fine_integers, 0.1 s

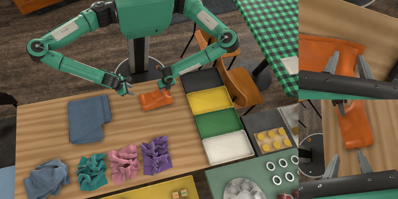R 457 -168 146, 1 58 -82, 100 0 0, 42. L 450 64 39, 0 0 -100, -8 100 0, 44. Base. Camera 1034 -239 1293, -39 13 -91, 25 97 3
45674,-16839,14572,-18753,-18700,-5989,4210,45036,6398,3881,1224,-31372,-58,4401,0,0,0

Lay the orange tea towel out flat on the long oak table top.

45673,-16815,14573,-18755,-18698,-5989,4209,45008,6210,2944,1232,-31367,-60,4401,-10,1,1
